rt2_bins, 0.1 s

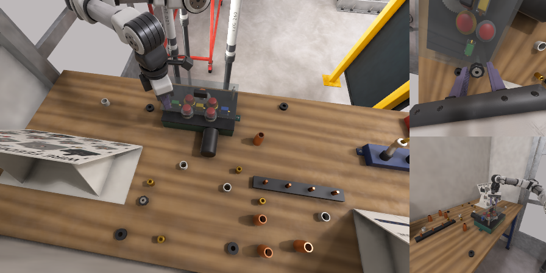R 643 -25 121, 1 0 -100, 84 55 1, 36. Base. Camera 988 156 609, -44 -7 -90, -16 99 0

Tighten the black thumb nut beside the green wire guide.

0 128 128 129 129 128 168 172 128 128 128
